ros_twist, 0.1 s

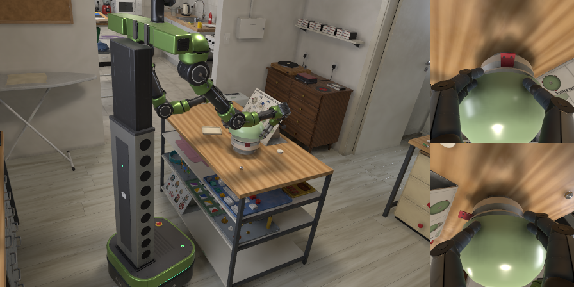R 689 -238 160, -19 38 -90, -89 -46 0, 76, tips 0 -46 146, 12 44 147, -12 50 146. L 608 -15 154, 9 -41 -91, 97 23 -1, 72, tips 0 44 145, 12 -40 147, -12 -51 146. Base. Camera -932 -1410 1093, 63 62 -47, 73 -68 9

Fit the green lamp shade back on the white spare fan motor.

right_twist: {linear: {x: -0.002, y: 0.001, z: 0.007}, angular: {x: 0.00, y: 0.00, z: 0.00}}
right_gripper: {position: 0.061}
right_thumb: {thumb_x: 0.000, thumb_y: 0.000, thumb_z: 0.000}
right_index: {index_x: 0.000, index_y: 0.000, index_z: 0.000}
right_middle: {middle_x: 0.000, middle_y: -0.019, middle_z: 0.000}
left_twist: {linear: {x: -0.001, y: 0.001, z: 0.011}, angular: {x: 0.00, y: 0.00, z: 0.00}}
left_gripper: {position: 0.057}
left_thumb: {thumb_x: 0.000, thumb_y: 0.000, thumb_z: 0.000}
left_index: {index_x: 0.000, index_y: 0.000, index_z: 0.000}
left_middle: {middle_x: 0.000, middle_y: 0.000, middle_z: 0.000}
cmd_vel: {linear: {x: 0.000, y: 0.000}, angular: {z: 0.00}}
